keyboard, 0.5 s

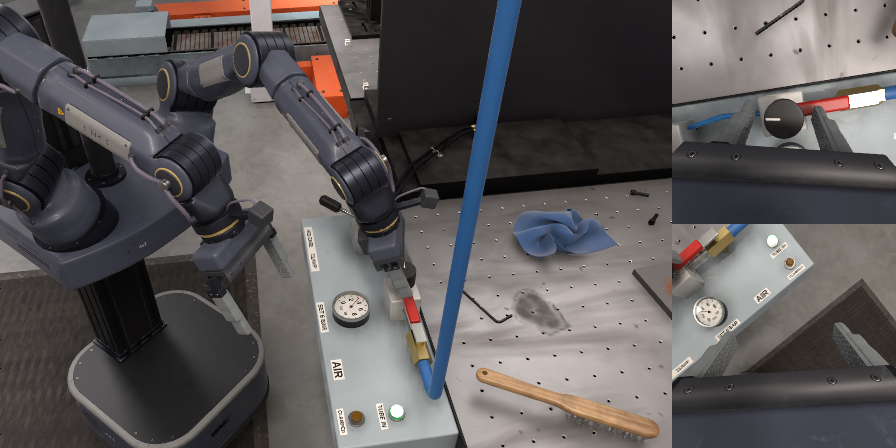R -103 662 596, 39 90 -19, -43 0 -90, 110. L 120 759 734, 38 93 -4, -9 0 -100, 64. Camera 1746, 0 66 75, 100 0 0

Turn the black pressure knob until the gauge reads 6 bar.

R> a1 L> w1 x40
